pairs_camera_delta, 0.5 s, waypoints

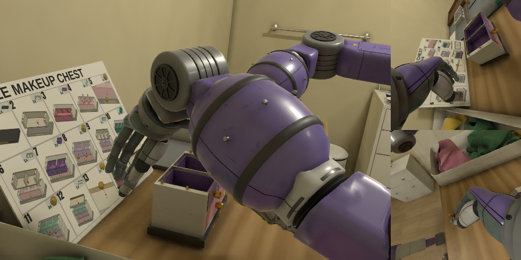R 168 154 652, 64 77 -1, -65 54 -54, 2, tips 15 35 124, 16 58 125, 7 45 63, -11 43 56. L -104 77 588, -49 84 22, 15 33 -93, 30, tips 15 -24 124, 21 -69 125, 4 -69 125, -13 -70 122. Base. Camera 426, 9 -94 -32

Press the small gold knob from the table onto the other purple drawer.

R: position x=-2 y=-11 z=+12 rotation rx=+1.9 ry=+20.4 rz=-4.0 grip=-2 thumb thumb_x=+1 thumb_y=+12 thumb_z=-4 index index_x=+2 index_y=-13 index_z=-4 middle middle_x=+0 middle_y=+0 middle_z=+0 ring ring_x=+0 ring_y=+0 ring_z=+0 | L: position x=+0 y=-1 z=+0 thumb thumb_x=+0 thumb_y=+0 thumb_z=+0 index index_x=+0 index_y=+0 index_z=+0 middle middle_x=+0 middle_y=+0 middle_z=+0 | base forward=+0 left=+0 turn_left=+0.0
